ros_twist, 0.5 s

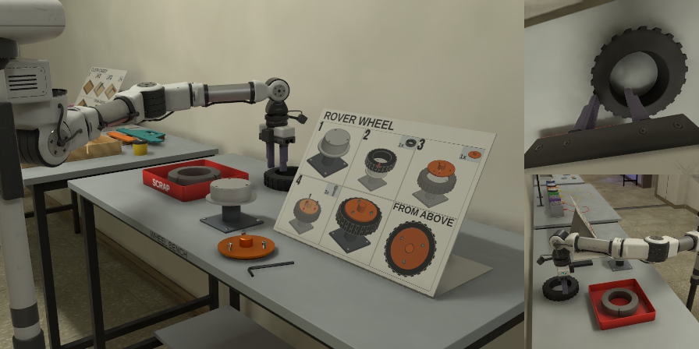R 907 -50 52, 1 0 -100, -8 -100 0, 46. Base. Camera -200 -1178 438, 66 71 -25, 73 -68 0

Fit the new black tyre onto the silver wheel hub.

twist: {linear: {x: 0.014, y: 0.012, z: 0.020}, angular: {x: 0.00, y: 0.00, z: 0.00}}
gripper: {position: 0.046}
cmd_vel: {linear: {x: 0.000, y: 0.000}, angular: {z: 0.000}}
